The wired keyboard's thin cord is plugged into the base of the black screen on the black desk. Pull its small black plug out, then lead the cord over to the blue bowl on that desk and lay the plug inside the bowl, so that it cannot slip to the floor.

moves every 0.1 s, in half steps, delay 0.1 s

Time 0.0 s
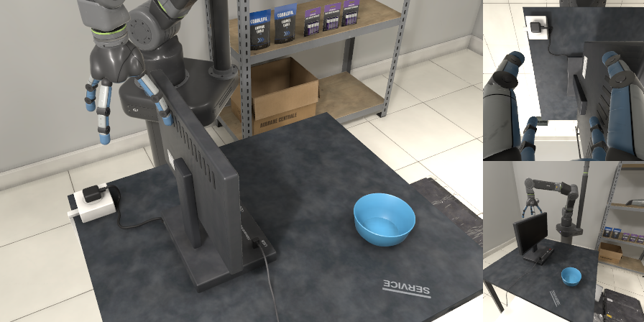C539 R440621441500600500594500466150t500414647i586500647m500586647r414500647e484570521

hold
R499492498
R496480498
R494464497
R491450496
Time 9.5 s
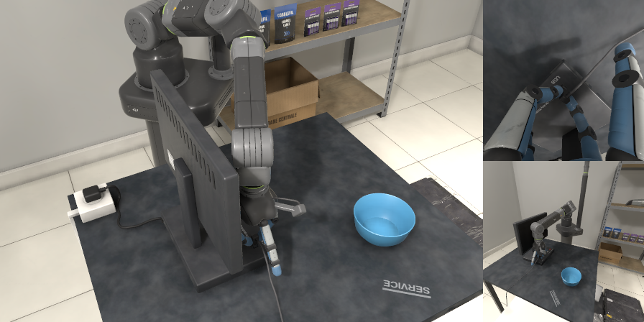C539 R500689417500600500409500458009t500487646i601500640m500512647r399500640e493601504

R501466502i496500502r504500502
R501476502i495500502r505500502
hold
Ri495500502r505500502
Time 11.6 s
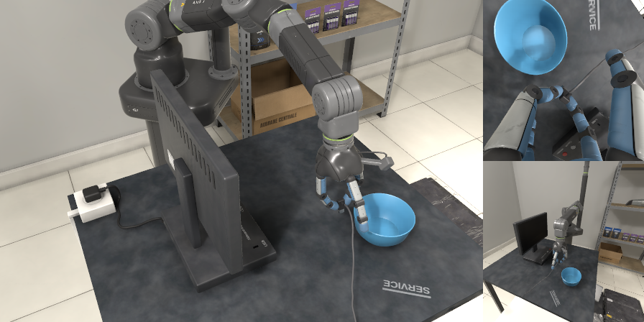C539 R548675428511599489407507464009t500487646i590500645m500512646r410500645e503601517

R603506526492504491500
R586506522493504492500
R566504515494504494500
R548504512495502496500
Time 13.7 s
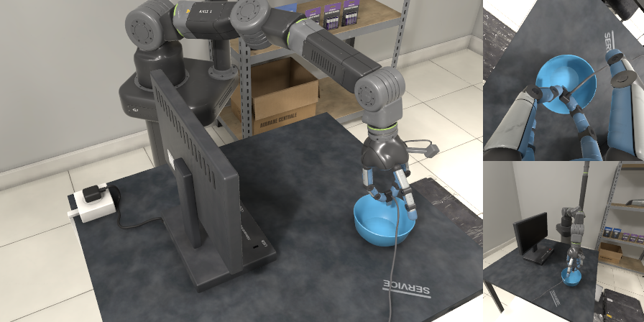C539 R575677434518596481406511468009t500487646i590500645m500512646r410500645e506611517

hold
Ri514500492m500460465r486500492
Ri516500490r484500490
Ri516500490r484500490
Ri514500490r486500490
Ri511500491r489500491
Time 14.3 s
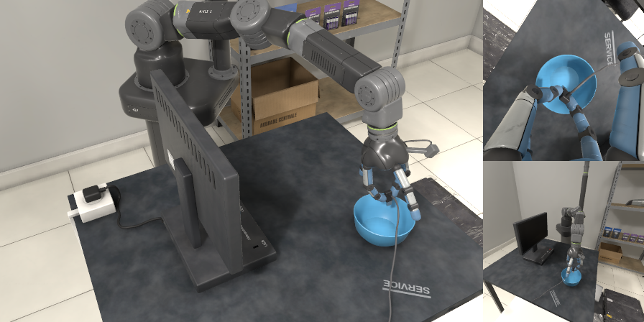C539 R575677434518596481406511468009t500487646i604500637m500512646r396500637e506611517

hold
hold
hold
hold
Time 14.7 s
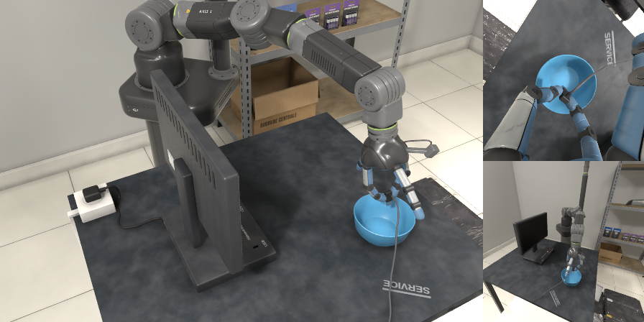C539 R575677434518596481406511468009t500487646i614500629m500512646r386500629e506611517

R500512500
R501526502
R501546502498498501500
R501558502499496503500
R500562500e502524496
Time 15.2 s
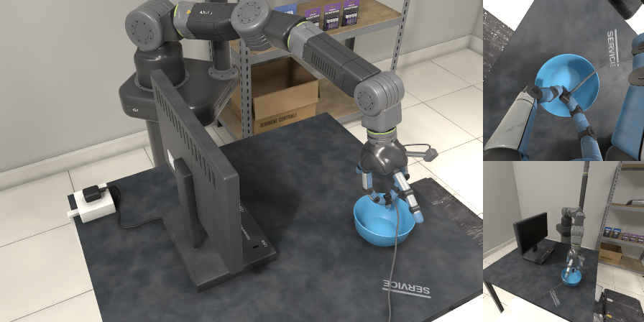C539 R575681435518596481406511468009t500487646i614500629m500512646r386500629e507612518

R500560500e501522495
R500548500
R500538500
R500528500
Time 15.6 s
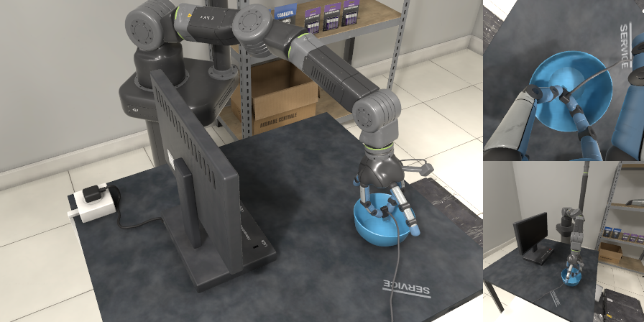C539 R575691435517597481406510466009t500487646i614500629m500512646r386500629e507617517

R500522500
R500514500
R500508500
hold
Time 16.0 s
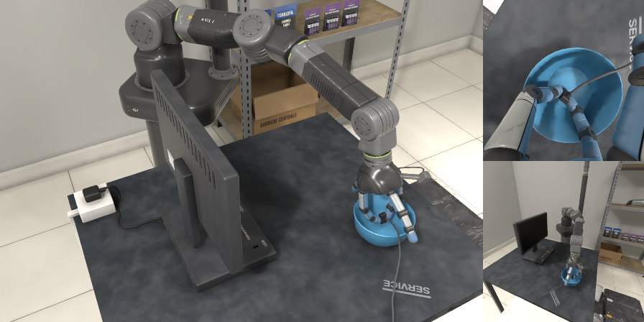C539 R575695435517597481406510466009t500487646i614500629m500512646r386500629e507619516

hold
Rt500516491m500477485
Rt500501500i500499500m500499500r500499500
Rt500499500i500499500m500501500r500499500
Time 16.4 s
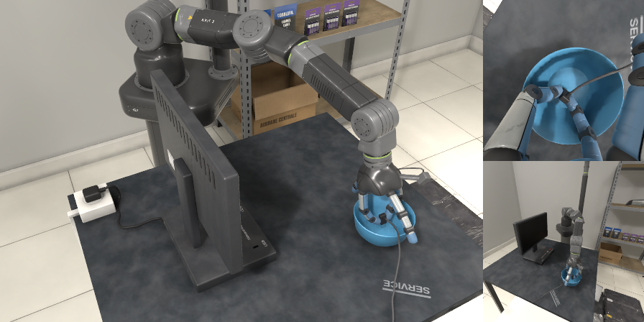C539 R575696435517597481406510466010t500487647i614500629m500513646r386500629e507620516

Rt500499500i500501500m500501500r500501500
Rt500498499i500501500m500501499r500501500
Rt500498499m500501499
Rt500491499m500509499
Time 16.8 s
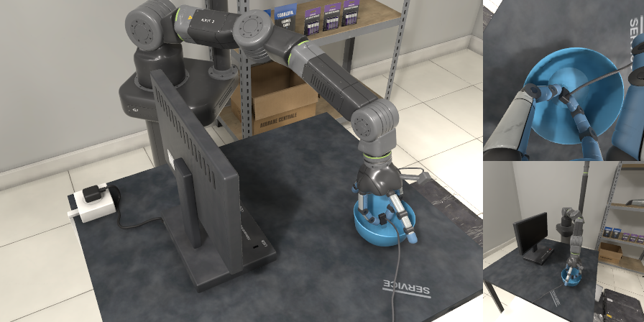C539 R575696435517597481406510466015t500484647i614500629m500515647r386500629e507620516

hold
Rt500495500i500500501r500500501
Ri501500500m500503501r501500501
R500494500r500500501
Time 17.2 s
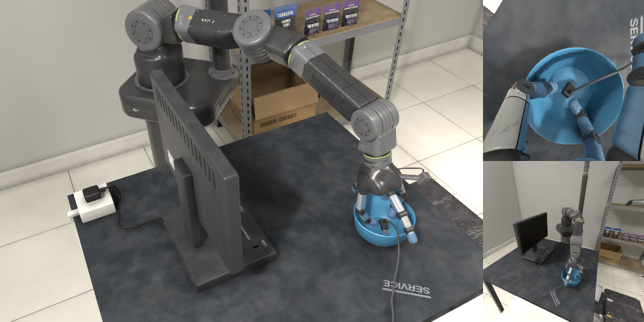C539 R575696435517597481406510466031t500476646i615500629m500523646r385500629e507620516

R500482500
R500462500
R500442500
R498422501
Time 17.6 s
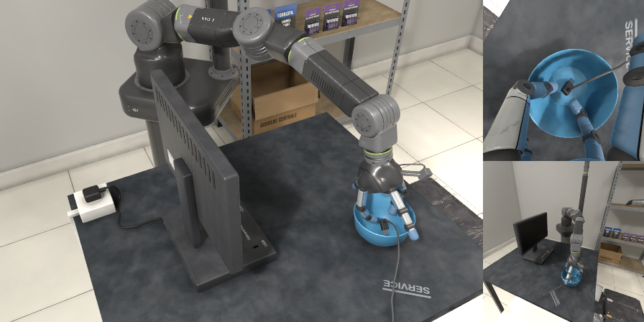C539 R575692435517597481406510466031t500476646i615500629m500524647r385500629e507618517

R496406505
R488398511e498432524
R480396521
R474404527
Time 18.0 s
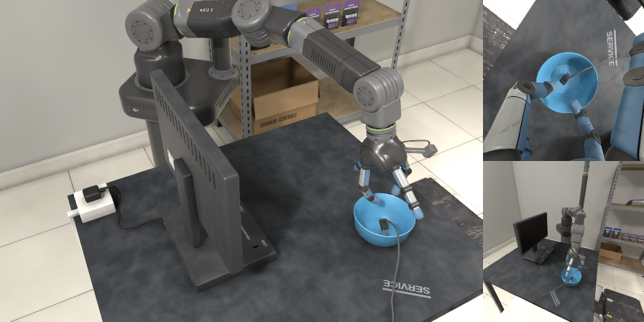C539 R575678435517597481406510466031t500476646i615500629m500524647r386500630e507610519

R470416529
R473434525
R479450519
R486468512
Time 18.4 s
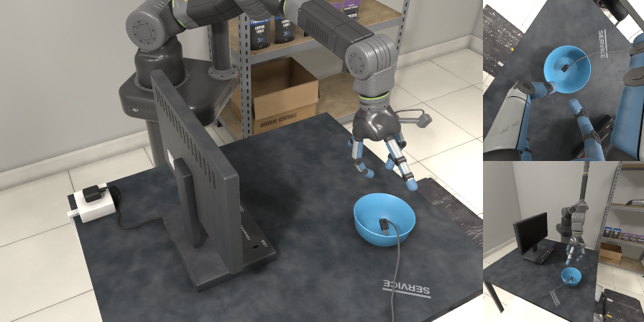C539 R570662440518597481406510466031t500476646i615500629m500524647r386500630e507597527

hold
R497494502
hold
hold
